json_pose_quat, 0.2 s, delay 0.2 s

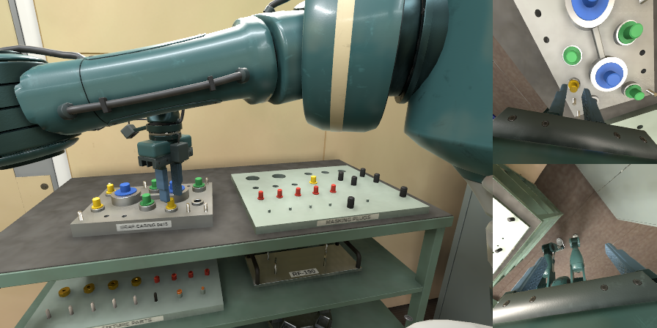R 341 -187 248, 0 0 -100, 0 -100 0, 110. L 164 546 71, 0 0 -100, 99 -12 0, 29. Base. Camera -270 210 292, 90 33 -29, 34 -94 -1
{"right": {"position": [0.341, -0.187, 0.248], "rotation": [0.000, -1.000, 0.000, 0.000], "gripper": 0.110}, "left": {"position": [0.164, 0.546, 0.071], "rotation": [0.000, -0.748, -0.663, 0.001], "gripper": 0.029}, "base": [0.000, 0.000, 0.000]}

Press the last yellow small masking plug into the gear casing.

{"left": {"position": [0.223, 0.492, 0.089]}}
